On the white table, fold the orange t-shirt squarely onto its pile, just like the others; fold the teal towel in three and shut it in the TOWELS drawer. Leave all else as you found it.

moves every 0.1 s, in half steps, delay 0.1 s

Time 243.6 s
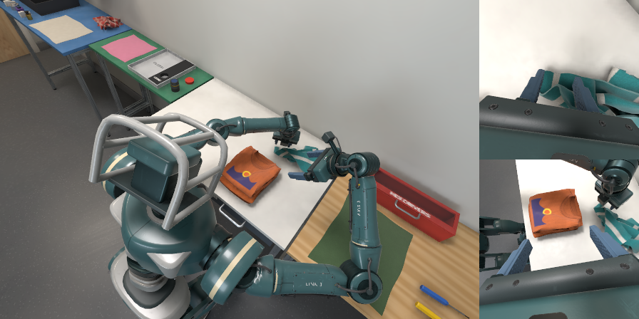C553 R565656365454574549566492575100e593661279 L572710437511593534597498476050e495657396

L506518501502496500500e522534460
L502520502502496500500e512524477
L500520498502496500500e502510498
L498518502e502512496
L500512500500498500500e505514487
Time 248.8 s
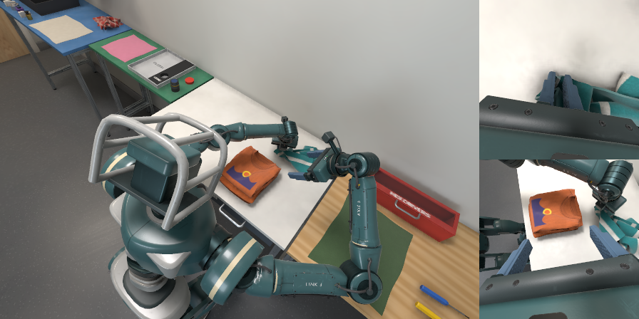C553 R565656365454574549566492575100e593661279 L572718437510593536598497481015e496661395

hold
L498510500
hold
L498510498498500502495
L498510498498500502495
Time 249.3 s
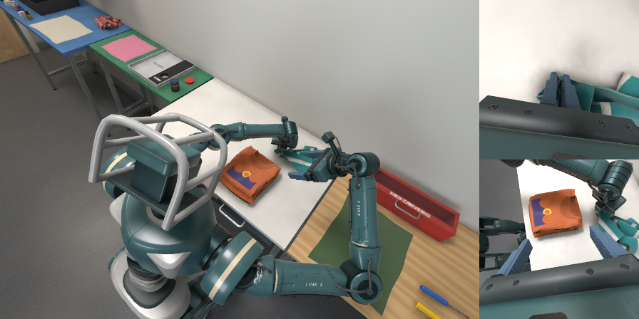C553 R565656365454574549566492575100e593661279 L572718438509593536598498481007e496661395

hold
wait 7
L496506500498502500500
R500498502502502500500 L494498501
R498494502 L492490503500500498500
R498492502504502500500 L490482505
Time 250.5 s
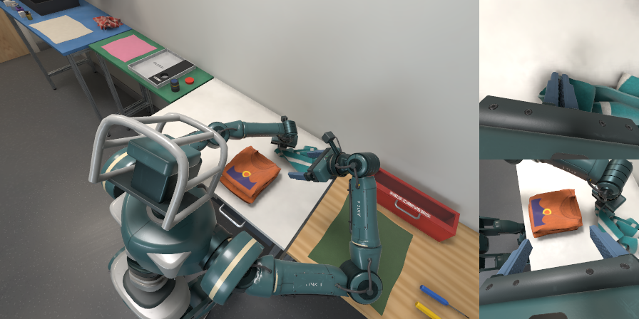C553 R565655365454574550567492574100e593661278 L571718438510593535598497480005e495660397

R496492502 L489476509502500496500
R496494502504502498500 L489470509501500494490
R496494502504502498500 L489466509501498494500
R498494502504500500500 L489464509501498494500
R498492502504500500500 L487462511501498494500
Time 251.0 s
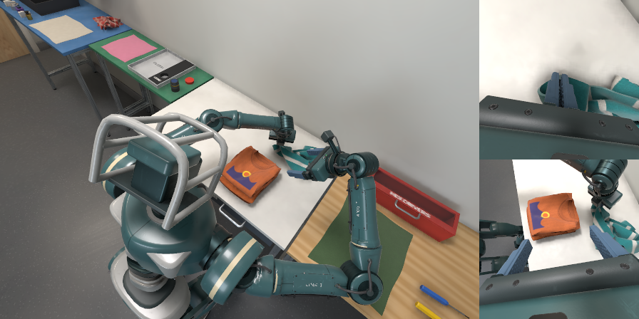C553 R564653366456573553568488573100e593661278 L569710440513592537598493481004e488651404

R496492502504502500500 L485460513501498492500
R496492502504502498500 L485456515501498492500
R498494502504502498500 L484454518503498490500
R498494502504502500500 L482452518503498490500
R498494502504502500500 L480450520503496490500
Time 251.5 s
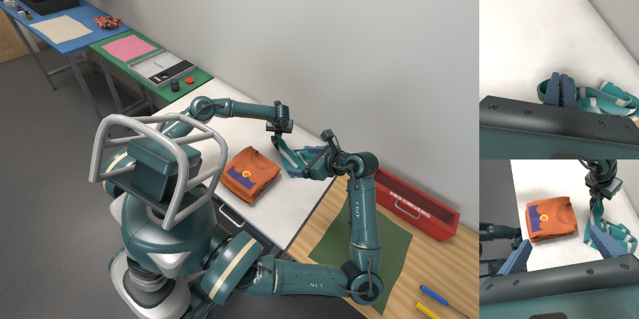C553 R563651366457571556568485571100e593660278 L565699443520590540598486483004e480642410

R498494502504500500500 L480448520503496490500
R496492502504500498500 L480448522503496488500
R496492502504502498500 L480448522503496488500
R496492502504502500500 L480446520503496488500
R498494502504500500500 L480446520503496488500
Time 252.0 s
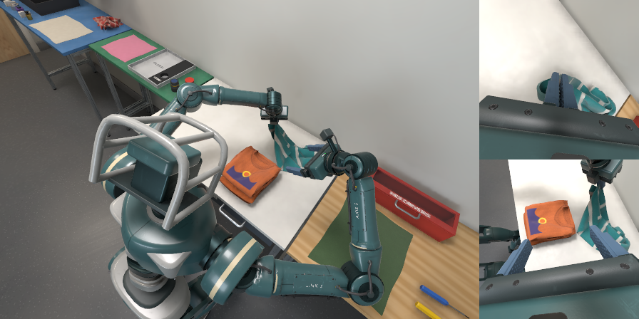C553 R563649367459569559569481570100e593660278 L559685449527586543596477485004e470633414

R496494502504500498500 L478448520503496490500
R496494502504502498500 L480450520503498490500
R498492502504502500500 L480450518501498490500
R498492502504502500500 L480450518501496490500
R498492502504502500500 L481452516501498490500
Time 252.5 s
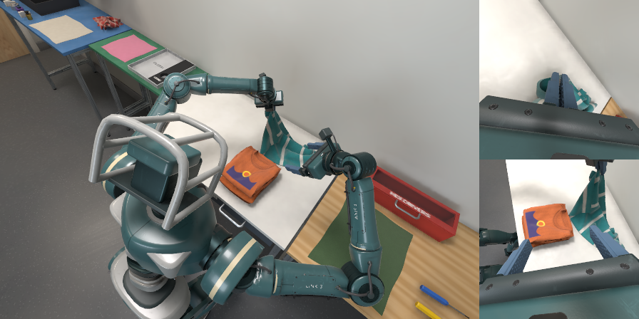C553 R562648367460568562570478568100e593660277 L553670454535582546594467487004e460627417

R498492502504502500500 L481452516501498490500
R496494502504500498500 L481452516501498490500
R496494502504500498500 L479452514501498492500
R496492502504502500500 L479452514503498492500e472480497
R496492502504502500500 L479452512503498490500
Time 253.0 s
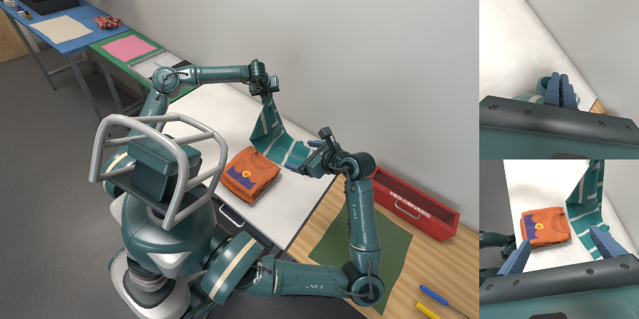C553 R561646368462566565570475567100e593659277 L548657459541578548591460489004e452623418

R498494502504502498500 L479452514501498490500
R498494502 L479452514499498490500
R498494502504502500500 L477452512501498492500
R496492502 L477452510501498492500
R496492502504500500500 L477452512501498490500
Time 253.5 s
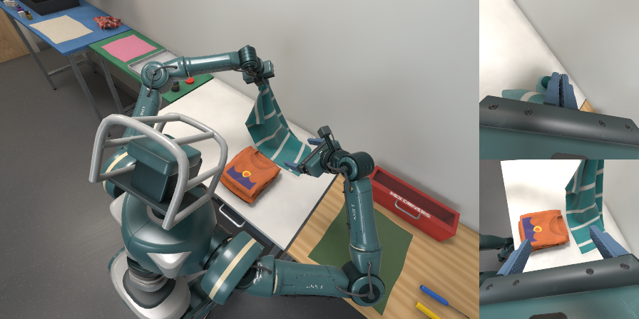C553 R560644369464564568571472564100e593659277 L542644462546573550587452490004e445619418

R498494502504500498500 L477454512501498490500
R498494502504502498500 L477452512501498492500
R496492502504502500500 L477452510501500492500
R496492502504502500500 L477454508499500492500
R498494502504500500500 L481462508499498492500
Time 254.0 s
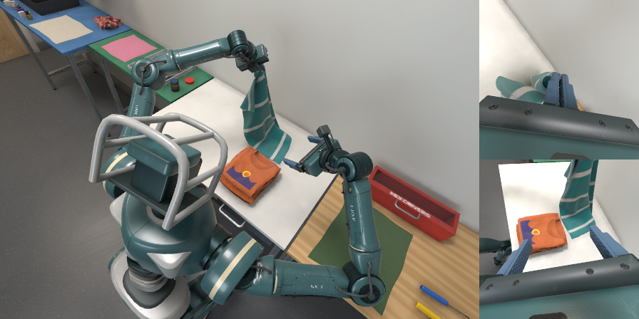C553 R560642369465562571571469563100e593659277 L535631465551569551583446490004e439617418

R500496500 L488472505
R500498500 L494486503
L498494502500500498500
hold
hold
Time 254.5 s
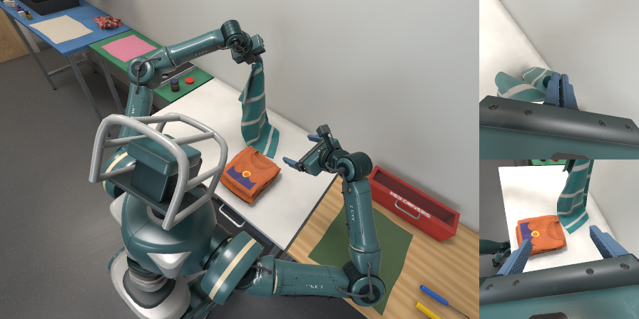C553 R559641370465560572571468562100e593659277 L532624466553567551581443491004e437616417

hold
hold
L500502500
hold
hold
